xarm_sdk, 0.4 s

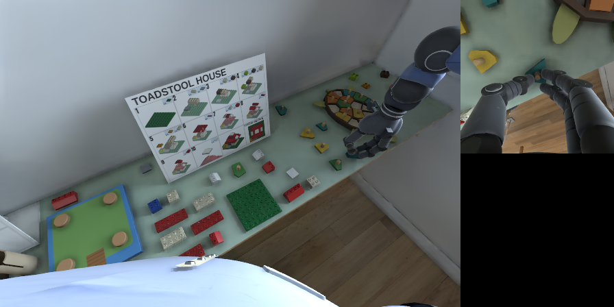R 637 -332 32, -1 0 -100, 17 -99 0, 10, tips 0 -17 177, 15 16 178, -15 16 178. Base. Camera 126 10 613, 56 13 -82, 22 -97 -1
arm.set_servo_cartesian([636.6, -331.8, 32.2, 180.0, 0.5, 9.9])
arm.set_gripper_position(58)
arm.move_thumb(0.0, -16.8, 177.0)
arm.move_index(15.2, 16.1, 178.3)
arm.move_middle(-15.2, 15.9, 178.1)
base.move(0.0, 0.0, 0.0)

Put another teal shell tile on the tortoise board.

arm.set_servo_cartesian([636.6, -332.1, 32.1, 180.0, 0.5, 9.9])
arm.set_gripper_position(4)
arm.move_thumb(0.0, -14.4, 176.2)
arm.move_index(15.2, 13.5, 177.5)
arm.move_middle(-15.2, 8.5, 178.1)
base.move(-0.1, 0.1, 0.0)
